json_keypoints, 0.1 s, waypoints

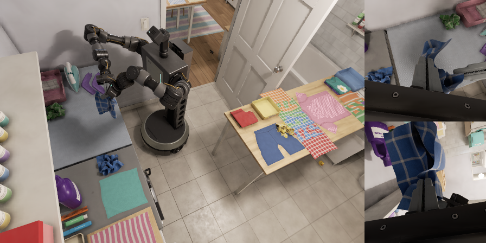R 536 57 1203, 42 87 -25, -90 43 0, 2. L 582 113 1243, 62 -40 -68, -66 -73 -17, 2. Base. Camera 796 997 2238, -41 -39 -83, -78 62 9
{"right": {"points": [485.7, -47.6, 1232.5, 545.5, 52.6, 1202.8, 525.9, 62.0, 1202.7]}, "left": {"points": [507.8, 160.6, 1324.6, 574.5, 104.5, 1241.4, 589.1, 120.6, 1245.2]}, "base": [0.0, 0.0, 0.000]}

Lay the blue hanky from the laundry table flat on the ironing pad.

{"right": {"points": [492.9, -74.6, 1265.2, 552.0, 19.3, 1218.3, 531.6, 29.4, 1218.3]}, "left": {"points": [516.9, 185.5, 1286.0, 579.3, 115.5, 1210.2, 595.2, 132.0, 1211.6]}, "base": [-0.5, 0.0, -0.001]}
